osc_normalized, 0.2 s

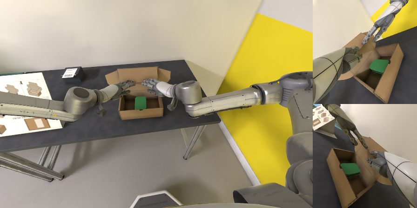R 591 -80 977, 28 20 -94, 76 55 35, 40, tips 30 104 102, 29 155 104, 5 166 110, -19 157 105. L 598 94 979, 26 -22 -94, -71 61 -34, 37, tips 31 -105 101, 29 -154 105, 5 -163 114, -19 -155 108. Base. Camera 133 -12 1453, 66 -10 -75, -15 -99 0

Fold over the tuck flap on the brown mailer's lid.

[-0.056, -0.051, 0.081, 0.017, -0.028, -0.004, 0.23, 0.000, 0.000, 0.000, 0.000, 0.000, 0.000, 0.000, 0.000, 0.000, 0.000, 0.000, 0.000, -0.047, 0.052, 0.077, -0.025, -0.021, -0.001, 0.28, 0.000, 0.000, 0.000, 0.000, 0.000, 0.000, 0.000, 0.000, 0.000, 0.000, 0.000, 0.000, 0.000, 0.000, 0.000]
